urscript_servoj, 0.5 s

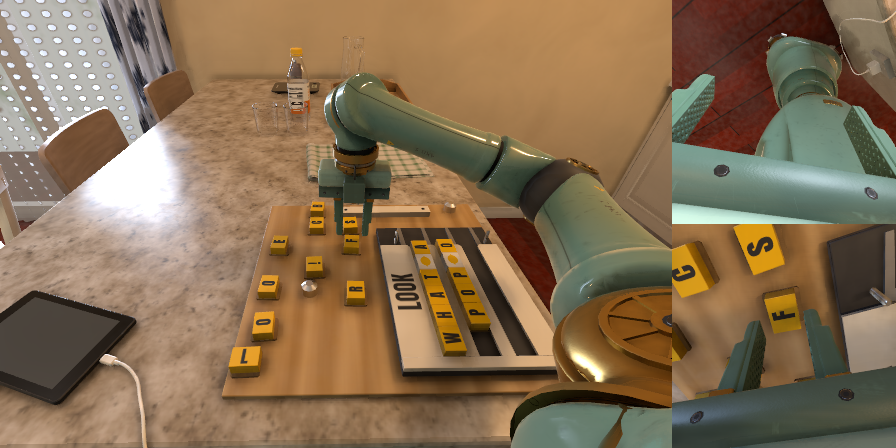R joints 71 69 -47 104 135 -136 -51, 463 -412 59, 0 0 -100, -75 -67 0, 34. L joints 148 46 -86 114 -96 139 -156, 320 189 315, 0 0 -100, 0 -100 0, 110. Torso joints 275. Base. Head -45 36. Camera 154 -62 406, 57 -57 -59, -71 -71 0
servoj([1.2349, 1.2018, -0.8185, 1.8097, 2.3484, -2.3783, -0.8830]) # right
rq_move(176) # right
servoj([2.5797, 0.7954, -1.5049, 1.9821, -1.6693, 2.4320, -2.7242]) # left
rq_move(0) # left
set_torso([0.275])
set_base([0.000, 0.000, 0.0000])
set_head([-0.7852, 0.6284])

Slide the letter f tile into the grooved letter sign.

servoj([1.1925, 1.1983, -0.8033, 1.8067, 2.2989, -2.3380, -0.9114]) # right
set_base([0.000, 0.000, 0.0001])
